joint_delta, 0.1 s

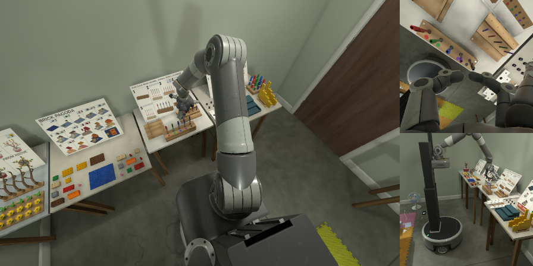R joints 17 53 22 95 -44 38 64, 670 -2 985, 11 -1 -99, 66 -74 8, 9, tips 0 -17 158, 30 125 157, 0 15 160, -30 125 157. Torso joints 955. Base. Head -20 58. Camera 5 133 1810, 50 -18 -85, -34 -94 0

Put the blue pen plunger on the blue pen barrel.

R500500500500500500500520t500482513m500518513r500500500 B500500500
